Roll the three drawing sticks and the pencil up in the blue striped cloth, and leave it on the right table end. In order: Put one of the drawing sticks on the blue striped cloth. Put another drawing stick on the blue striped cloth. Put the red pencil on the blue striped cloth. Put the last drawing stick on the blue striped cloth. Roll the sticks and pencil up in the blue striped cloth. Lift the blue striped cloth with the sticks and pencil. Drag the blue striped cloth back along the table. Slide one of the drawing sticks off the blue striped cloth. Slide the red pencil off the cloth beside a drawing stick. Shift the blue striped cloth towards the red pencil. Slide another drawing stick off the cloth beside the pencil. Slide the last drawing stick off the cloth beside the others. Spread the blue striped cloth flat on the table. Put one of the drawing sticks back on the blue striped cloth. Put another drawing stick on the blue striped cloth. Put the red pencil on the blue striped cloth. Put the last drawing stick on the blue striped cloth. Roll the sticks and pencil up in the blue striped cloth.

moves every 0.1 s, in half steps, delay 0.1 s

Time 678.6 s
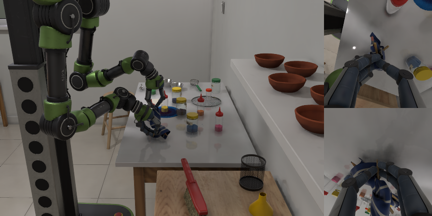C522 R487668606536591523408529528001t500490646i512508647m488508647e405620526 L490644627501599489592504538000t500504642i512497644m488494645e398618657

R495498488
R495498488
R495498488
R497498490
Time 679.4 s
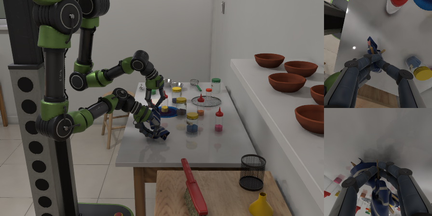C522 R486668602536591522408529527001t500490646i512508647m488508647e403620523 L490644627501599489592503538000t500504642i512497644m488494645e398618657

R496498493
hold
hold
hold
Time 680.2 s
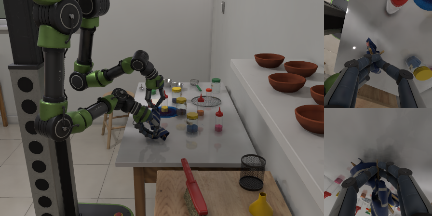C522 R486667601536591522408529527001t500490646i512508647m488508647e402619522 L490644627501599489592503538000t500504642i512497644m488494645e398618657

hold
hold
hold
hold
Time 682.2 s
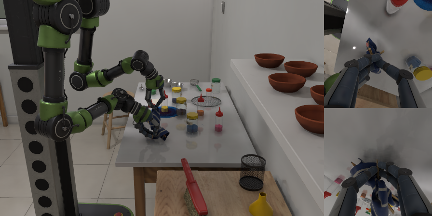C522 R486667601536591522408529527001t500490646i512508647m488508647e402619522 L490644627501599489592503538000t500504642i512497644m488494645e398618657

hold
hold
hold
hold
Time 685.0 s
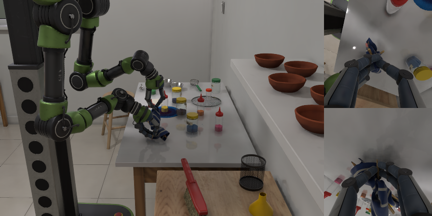C522 R486667601536591522408529527001t500490646i512508647m488508647e402619522 L490644627501599489592503538000t500504642i512497644m488494645e398618657

hold
hold
hold
hold
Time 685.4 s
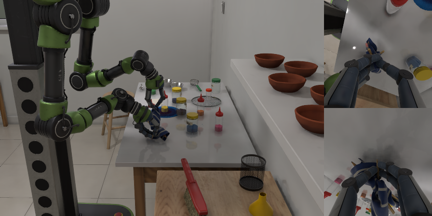C522 R486667601536591522408529527001t500490646i512508647m488508647e402619522 L490644627501599489592503538000t500504642i512497644m488494645e398618657

hold
hold
hold
hold
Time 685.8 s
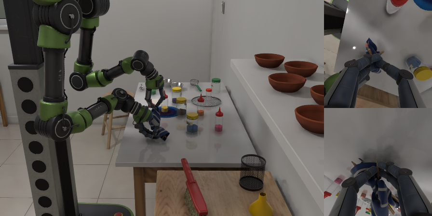C522 R486667601536591522408529527001t500490646i512508647m488508647e402619522 L490644627501599489592503538000t500504642i512497644m488494645e398618657

hold
hold
hold
hold
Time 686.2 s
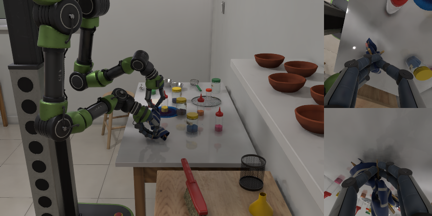C522 R486667601536591522408529527001t500490646i512508647m488508647e402619522 L490644627501599489592503538000t500504642i512497644m488494645e398618657

hold
hold
hold
hold
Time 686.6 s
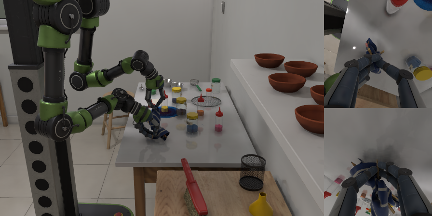C522 R486667601536591522408529527001t500490646i512508647m488508647e402619522 L490644627501599489592503538000t500504642i512497644m488494645e398618657

hold
hold
hold
L498500501
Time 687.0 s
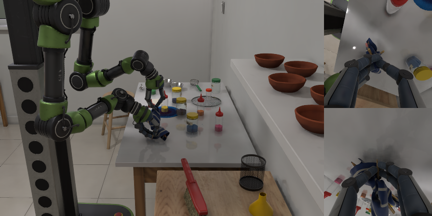C522 R486667601536591522408529527001t500490646i512508647m488508647e402619522 L490644627501599489592503538000t500504642i512497644m488494645e398618657

R499498498
L500502503
R499500496 L501502502502500499500
R499500496 L501504502503500500500
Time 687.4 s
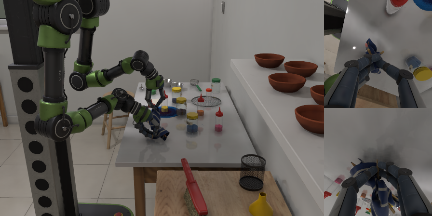C522 R486667601536591522408529527001t500490646i512508647m488508647e402619522 L490644627501599489592503538000t500504642i512497644m488494645e398618657

R498500494 L503506500
R498498494 L504508502
R496500493 L505510503503500500500
R496500493 L505510503
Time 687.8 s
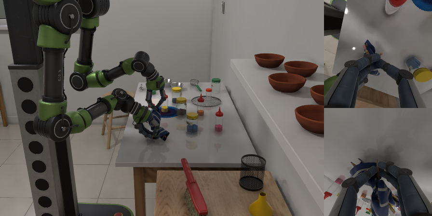C522 R486667600536591522408529528001t500490646i512508647m488508647e401619521 L491645628501600490592503538000t500504642i512497644m488494645e399618657

R496500493 L505512503
R498500494 L504512505502500499500
R498500494 L504512505
R498500494 L504512505503500500500
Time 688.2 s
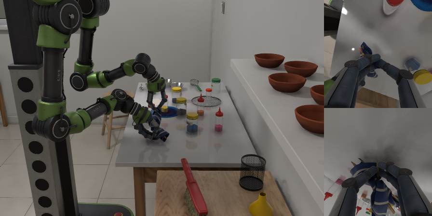C522 R486668599536591522408529528001t500490646i512508647m488508647e400619521 L492648628501600492592503538000t500504642i512497644m488494645e399619656

R496498493 L505510503503500500500
R496498493 L507510505503500500500
R496500493 L507510505503500500500
R496500493 L507510505503500500500
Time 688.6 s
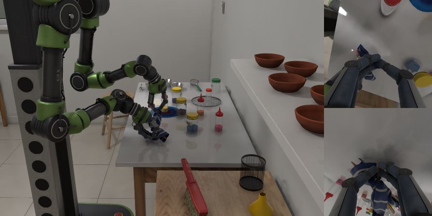C522 R485668598536591522408529527001t500490646i512508647m488508647e400619520 L493650629500600493592502538000t500504642i512497644m488494645e399619656

R497498490 L505510506504500499500
R497498490 L504508507
R498498491 L502508506504500499500
R496500493 L502506506504500499500
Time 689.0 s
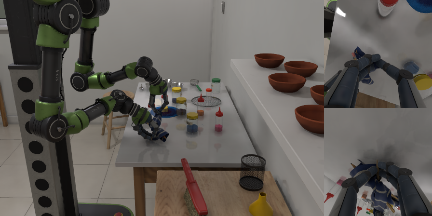C522 R485667596536591523408529527001t500490646i512508647m488508647e399618519 L494651630500600495592501538000t500504642i512497644m488494645e400619656

R498500494 L502506506506500501500
R498500494 L504504507
R498498494 L502502506504500499500
R498498494t500505498 L502500506504500499500
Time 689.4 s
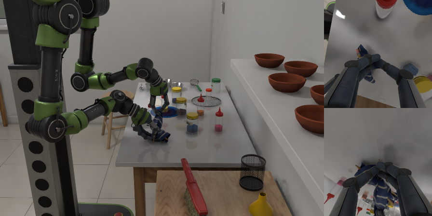C522 R485668595536591522408529528000t500495644i512504645m488504645e398618518 L495653632500600498592501538000t500504642i512497644m488494645e400619656

R499500496i500497499m500497499 L501500504
R498500501 L499498498500500500500
hold
R498498501m500497499 L497498497
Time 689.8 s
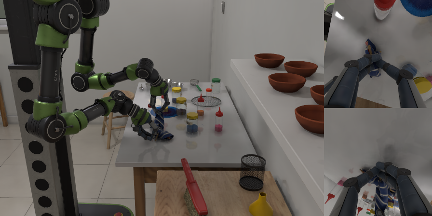C522 R485668595536591522408529528000t500495644i512504645m488504645e397618518 L495653632500600499592500538000t500504642i512497644m488494645e401619656

hold
hold
hold
hold
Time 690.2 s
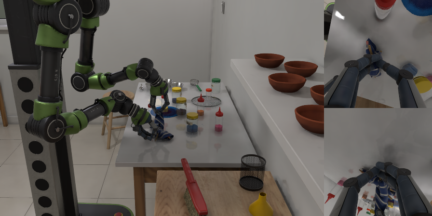C522 R485667595536591522408529528000t500495644i512504645m488504645e397618518 L495653632500600499592500538000t500504642i512497644m488494645e400619656

hold
hold
hold
hold
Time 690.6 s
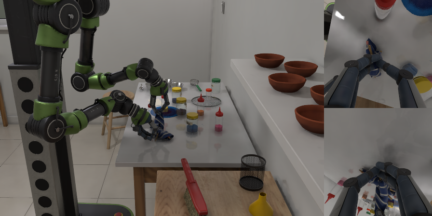C522 R485667595536591522408529527000t500495644i512504645m488504645e397618518 L495653632500600499592500538000t500504642i512497644m488494645e400619656

hold
hold
hold
hold
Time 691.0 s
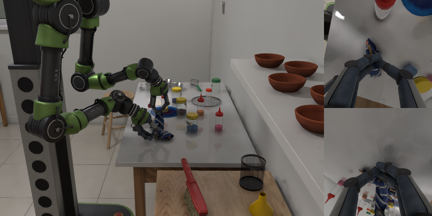C522 R485667595536591522408529527000t500495644i512504645m488504645e397618518 L495653632500600499592500538000t500504642i512497644m488494645e400619656

hold
hold
hold
hold
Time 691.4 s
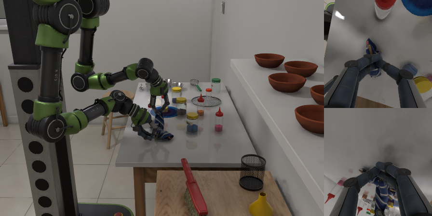C522 R485667595536591522408529527000t500495644i512504645m488504645e397618518 L495653632500600499592500538000t500504642i512497644m488494645e400619656

hold
hold
hold
hold
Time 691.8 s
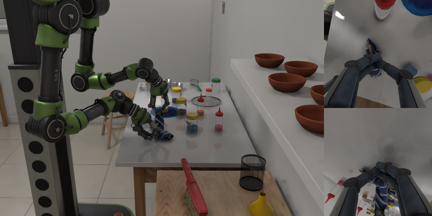C522 R485667595536591522408529527000t500495644i512504645m488504645e397618518 L495653632500600499592500538000t500504642i512497644m488494645e400619656

hold
hold
hold
hold
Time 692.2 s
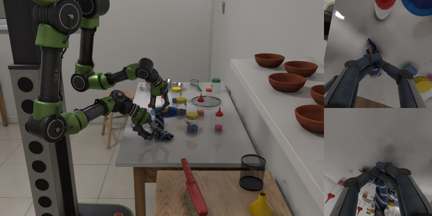C522 R485667595536591522408529527000t500495644i512504645m488504645e397618518 L495653632500600499592500538000t500504642i512497644m488494645e400619656

hold
hold
hold
hold
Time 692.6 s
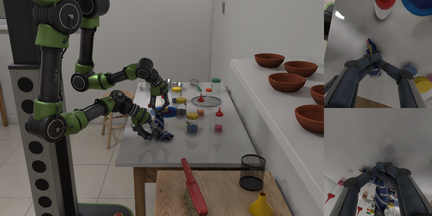C522 R485667595536591522408529527000t500495644i512504645m488504645e397618518 L495653632500600499592500538000t500504642i512497644m488494645e400619656

hold
hold
hold
hold
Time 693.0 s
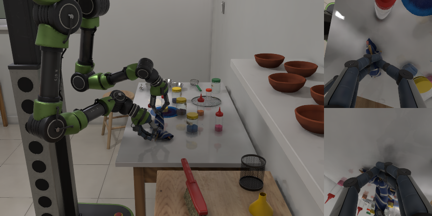C522 R485667595536591522408529527000t500495644i512504645m488504645e397618518 L495653632500600499592500538000t500504642i512497644m488494645e400619656

hold
hold
hold
hold
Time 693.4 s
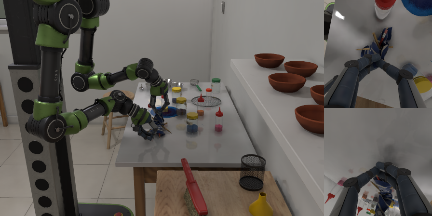C522 R485667595536591522408529527000t500495644i512504645m488504645e397618518 L495653632500600499592500538000t500504642i512497644m488494645e400619656

hold
hold
hold
R499498498501500502500t500506497i500496498m500496498
